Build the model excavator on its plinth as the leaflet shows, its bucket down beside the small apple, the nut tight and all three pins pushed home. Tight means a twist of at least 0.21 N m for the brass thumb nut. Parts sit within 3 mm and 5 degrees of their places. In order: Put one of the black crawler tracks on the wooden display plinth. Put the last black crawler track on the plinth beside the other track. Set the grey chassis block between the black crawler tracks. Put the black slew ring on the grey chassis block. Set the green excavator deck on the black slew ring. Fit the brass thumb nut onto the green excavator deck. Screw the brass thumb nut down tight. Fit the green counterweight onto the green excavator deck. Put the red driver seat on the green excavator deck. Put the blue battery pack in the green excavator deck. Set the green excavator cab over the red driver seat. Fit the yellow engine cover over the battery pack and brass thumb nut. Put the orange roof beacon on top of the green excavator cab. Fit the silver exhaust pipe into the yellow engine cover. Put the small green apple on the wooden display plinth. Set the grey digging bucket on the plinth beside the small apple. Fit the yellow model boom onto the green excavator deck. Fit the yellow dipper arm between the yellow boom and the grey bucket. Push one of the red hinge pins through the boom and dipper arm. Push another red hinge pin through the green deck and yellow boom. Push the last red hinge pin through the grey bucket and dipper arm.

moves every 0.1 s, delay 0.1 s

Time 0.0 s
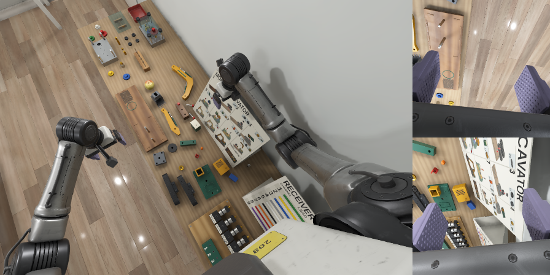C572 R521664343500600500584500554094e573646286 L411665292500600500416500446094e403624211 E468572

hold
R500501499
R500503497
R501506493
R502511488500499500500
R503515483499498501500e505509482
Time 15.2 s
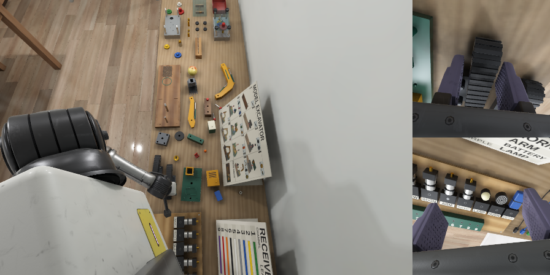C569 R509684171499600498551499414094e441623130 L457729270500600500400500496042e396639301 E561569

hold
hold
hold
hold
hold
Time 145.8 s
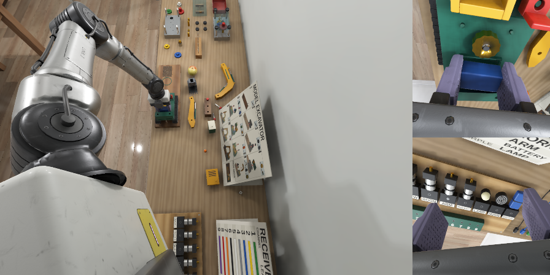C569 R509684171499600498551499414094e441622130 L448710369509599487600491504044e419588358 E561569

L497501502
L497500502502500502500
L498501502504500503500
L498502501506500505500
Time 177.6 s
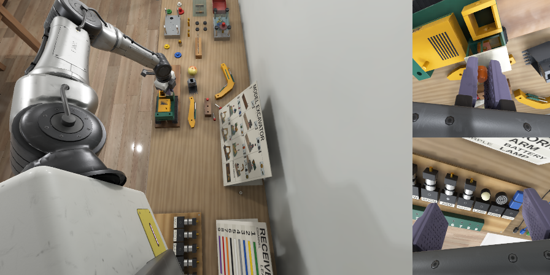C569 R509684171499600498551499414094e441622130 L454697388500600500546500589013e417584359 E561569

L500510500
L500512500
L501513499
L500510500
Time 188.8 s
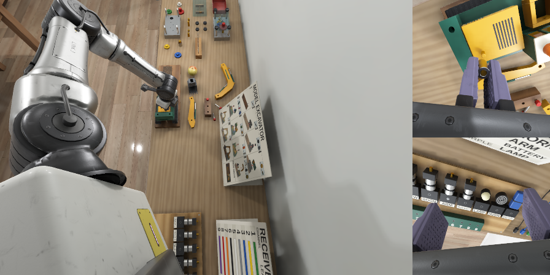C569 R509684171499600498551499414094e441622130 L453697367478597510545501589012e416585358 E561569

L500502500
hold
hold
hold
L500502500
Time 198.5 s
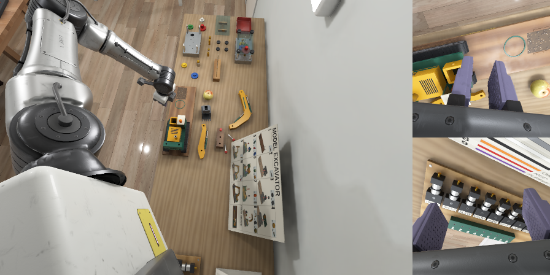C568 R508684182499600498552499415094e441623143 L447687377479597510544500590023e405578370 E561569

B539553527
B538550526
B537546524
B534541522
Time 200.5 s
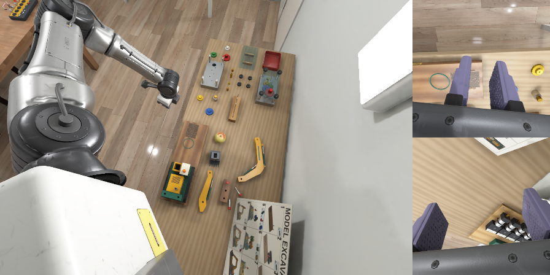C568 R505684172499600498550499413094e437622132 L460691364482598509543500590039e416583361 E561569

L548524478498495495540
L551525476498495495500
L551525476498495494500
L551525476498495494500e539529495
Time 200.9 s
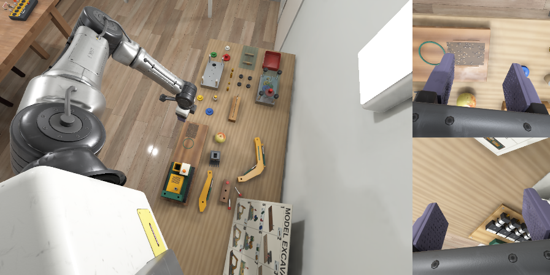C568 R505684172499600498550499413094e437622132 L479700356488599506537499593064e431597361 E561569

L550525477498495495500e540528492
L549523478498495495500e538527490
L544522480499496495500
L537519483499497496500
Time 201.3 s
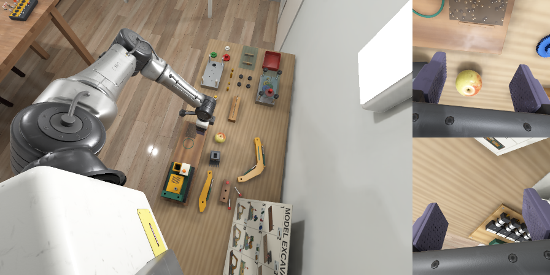C568 R505684172499600498550499413094e437622132 L501711345495600502530500595079e448609357 E561569

L530514486499497497500
L520509491499498497500
L511506495
L504503498
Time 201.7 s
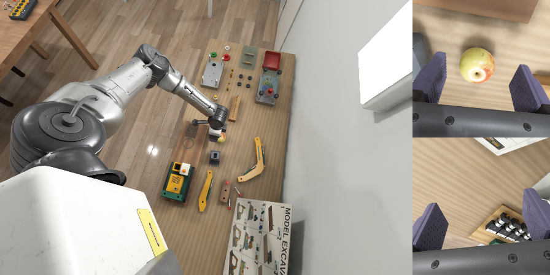C568 R505683172499600498550499413094e437622132 L512717340500600500526500596079e455614353 E561569

L502501500500499500500
hold
hold
L503502499
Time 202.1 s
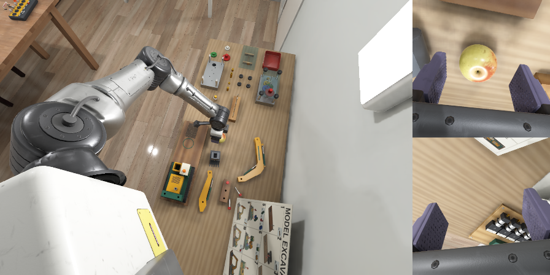C568 R505683172499600498550499413094e437622132 L513717340500600500526500597079e456614353 E561569

L506505498
L508509497
L508513498
L506515498
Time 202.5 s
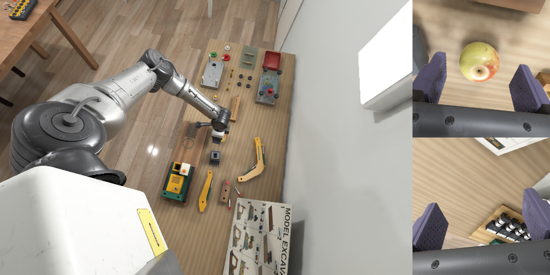C568 R505683172499600498550499413094e437622132 L515720339500600500526500597079e459617350 E561569

L504516499
L502516500
L502515500
L502511499
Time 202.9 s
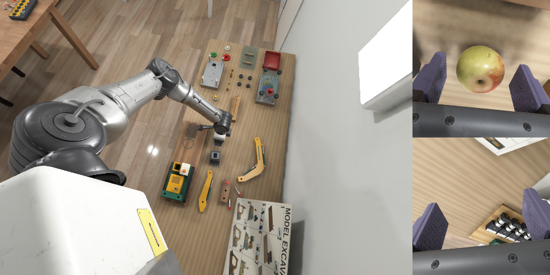C568 R505683172499600498550499413094e437622132 L517728339500600500526500597079e462622346 E561569

L501507499
L501504500
hold
hold
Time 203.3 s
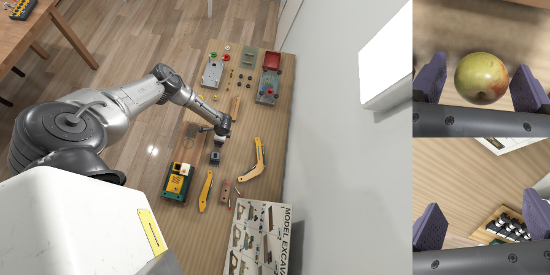C568 R505683172499600498550499413094e437622132 L518730338500600500526500597079e463623345 E561569

hold
L499500500500501500473
hold
hold
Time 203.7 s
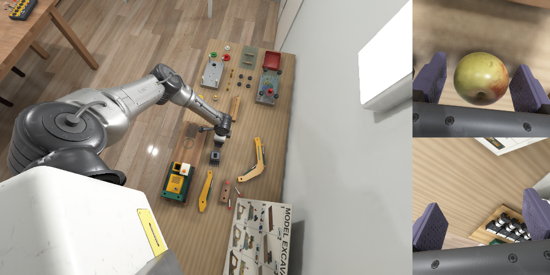C568 R505683172499600498550499413094e437622132 L518730338500600500527500596074e463623345 E561569

hold
hold
hold
L500499500
L498496500
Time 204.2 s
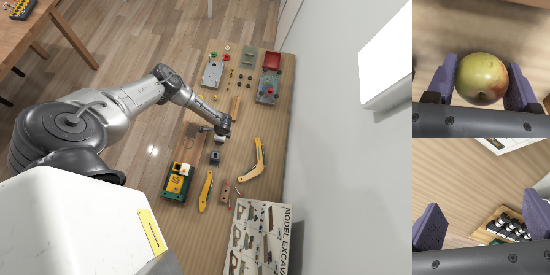C568 R505683172499600498550499413094e437622132 L518730338500600500527500596056e463623345 E561569

L494492499
L485487498
L474484496e477484516
L459484493e467482517
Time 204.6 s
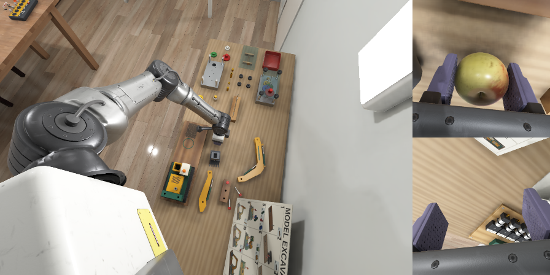C568 R505683172499600498550499413094e437622132 L513726338500600500526500596056e457619350 E561569

L449486490e460483515
L444491489500499500500e460485511
L446496490e462488506
L454500491
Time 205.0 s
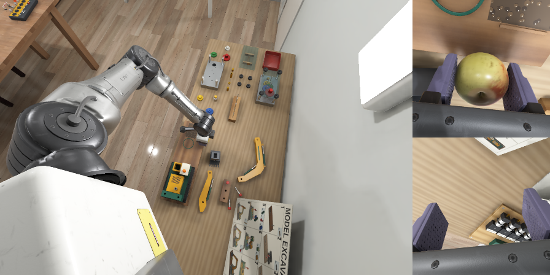C568 R505683172499600498550499413094e437622132 L491721334500600501526499597056e440612355 E561569

L463502493
L476502495
L486502498
L494501499
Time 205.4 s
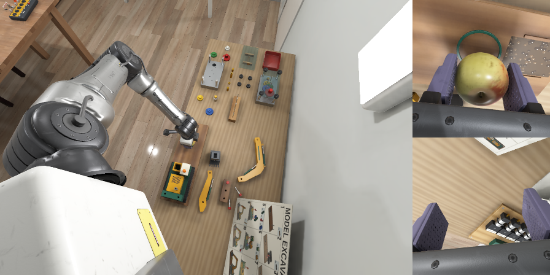C568 R505684172499600498550499413094e437622132 L476722331500600500526500597056e432611355 E561569

hold
hold
hold
L500501500
L500504500
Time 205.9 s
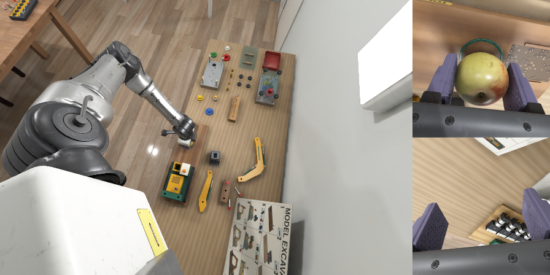C568 R505684172499600498550499413094e437622132 L476722331500600500526500597056e432611355 E561569

L500505500
L500505500
L500505500
L500505500
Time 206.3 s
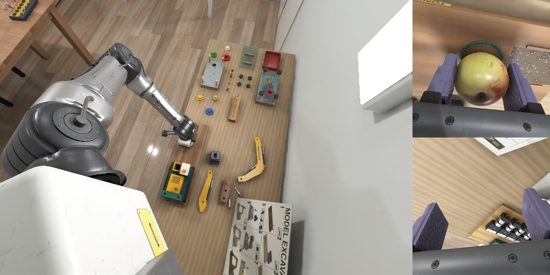C568 R505684172499600498550499413094e437622132 L476724331500600500526500597056e433613354 E561569

L500504500
L500503500
L500502500
L500500500
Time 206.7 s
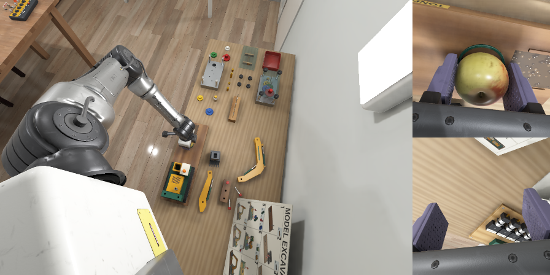C568 R505684172499600498550499413094e437622132 L476726331500600500526500597056e433613353 E561569

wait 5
L500500500500500500510
hold
hold
hold
hold
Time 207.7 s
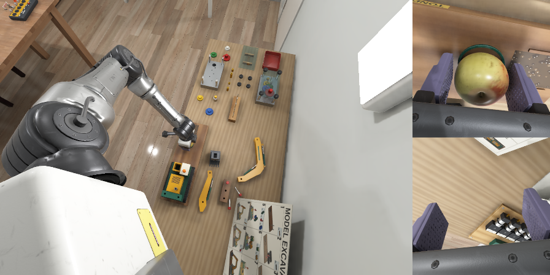C568 R505684172499600498550499413094e437622132 L476725331500600500526500597066e433613353 E561569

L500498500
L500494500
L500488500
L500482500
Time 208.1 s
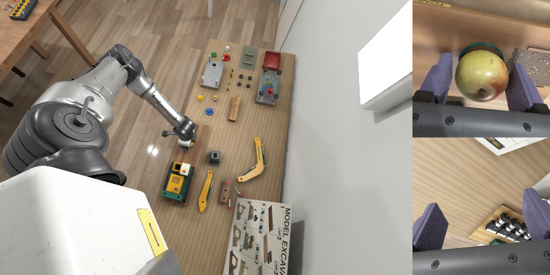C568 R505684172499600498550499413094e437622132 L476723331500600500526500597066e432612354 E561569

L502475499
L506468496
L514467491499499500500
L522470485
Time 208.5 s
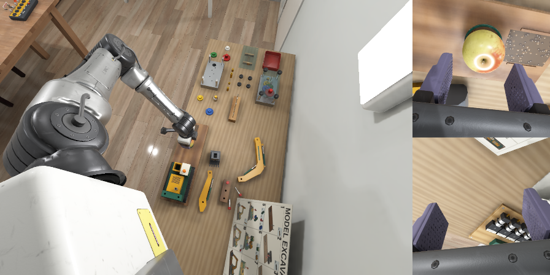C568 R505684172499600498550499413094e437622132 L479710329500600500525500597066e429605357 E561569

L532476477500498500500
L540483471500495500500
L542492470500492500500e533519494
L540501472500491500500e535521491
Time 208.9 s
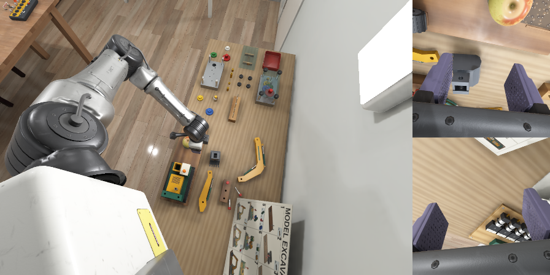C568 R505684172499600498550499413094e437622132 L494702318500600500518500598066e439610356 E561569

L532509478500492500500
L522513484500493500500
L512514490500495500500
L506511495
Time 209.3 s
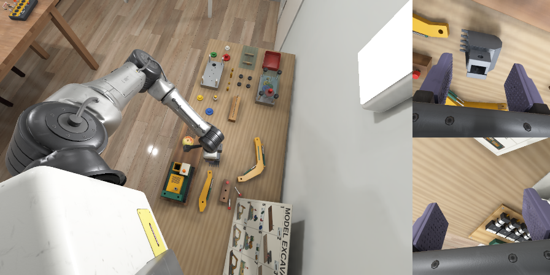C568 R505684172499600498550499413094e437622132 L505707310500600500508500600066e449618351 E561569

L503506499
hold
hold
L500501500500500500481
L502503501500501500500
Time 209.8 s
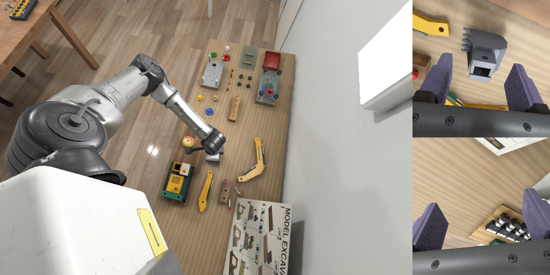C568 R505684172499600498550499413094e437622132 L506709310500600500507500600066e450619350 E561569

L505506502500502500500
L507510502500502500500
L508513501500502500500
L506515500
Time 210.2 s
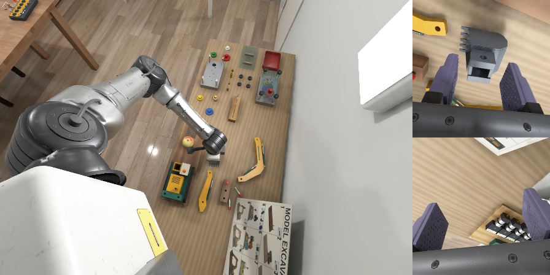C568 R505684172499600498550499413094e437622132 L508713310500600500510500599047e452621349 E561569

L504515500
L502511500
L501507500
L501504500
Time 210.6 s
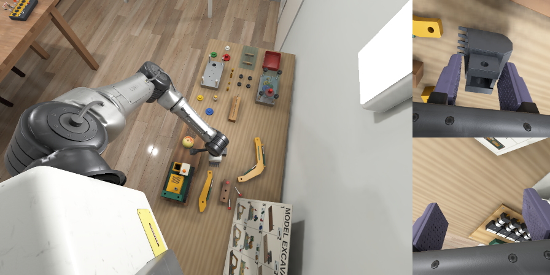C568 R505684172499600498550499413094e437622132 L509718310500600500511500599047e454624346 E561569

hold
hold
hold
L500499500500500500473
hold
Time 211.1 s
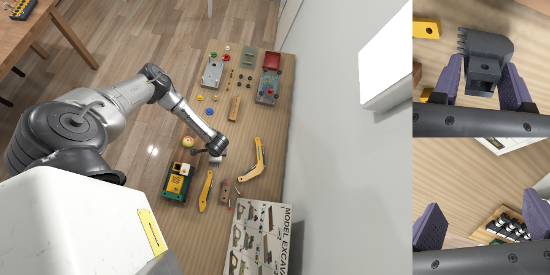C568 R505684172499600498550499413094e437622132 L510718310500600500511500599047e454624346 E561569

hold
hold
hold
hold
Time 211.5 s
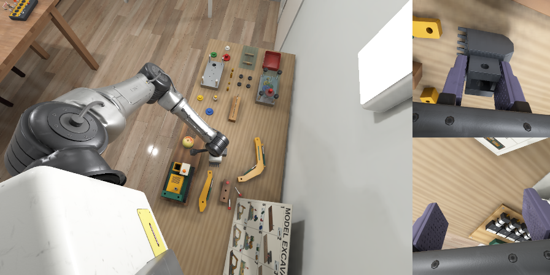C568 R505684172499600498550499413094e437622132 L510718310500600500511500599032e454624346 E561569

hold
hold
L500499501
L501496503
L504492510
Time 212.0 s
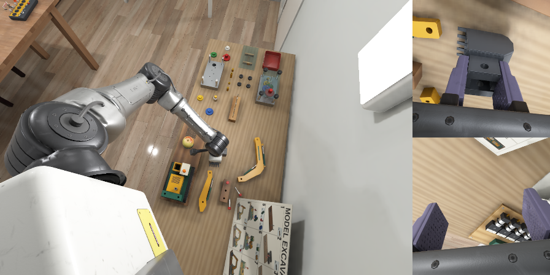C568 R505684172499600498550499413094e437622132 L510717311500600500511500599032e454623347 E561569

L507489521500501500500
L507487534500502500500
L506486545500503500500
L500485551500504500500e493476516
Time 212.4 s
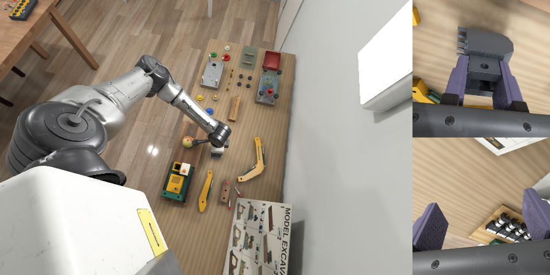C568 R505684172499600498550499413094e437622132 L513712324500600500513500599032e453617351 E561569

L491484552500504500500e486474517
L478483547500504500500e476474516
L465484539500504500500
L455486528500504500500
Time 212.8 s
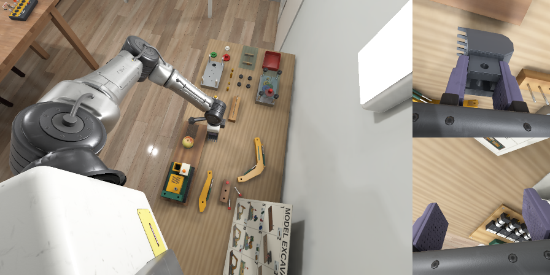C568 R505684172499600498550499413094e437622132 L504705345500600500520500598032e443606358 E561569

L449489517500504500500
L453495508500503500500
L461503503500502500500
L474511500
